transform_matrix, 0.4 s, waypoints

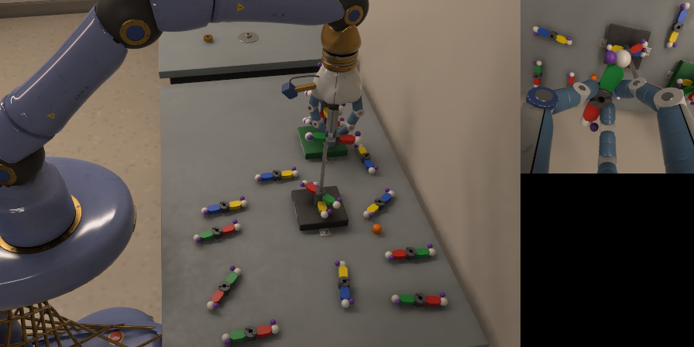R 627 25 1048, 1 -3 -100, 35 94 -3, 19, tips 0 -18 146, 15 9 145, -15 9 145. Base. Camera 380 -711 1675, 11 72 -69, 99 -15 0
matrix: -0.937 0.349 0.007 0.627 0.349 0.937 -0.029 0.025 -0.016 -0.025 -1.000 1.048; gripper: 0.019; thumb: 0.000 -0.018 0.146; index: 0.015 0.009 0.145; middle: -0.015 0.009 0.145
base: 0.000 0.000 0.000

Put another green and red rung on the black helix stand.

matrix: -0.930 0.368 0.008 0.629 0.367 0.930 -0.022 0.073 -0.016 -0.017 -1.000 1.040; gripper: 0.005; thumb: 0.000 -0.011 0.142; index: 0.015 0.004 0.144; middle: -0.013 0.004 0.143
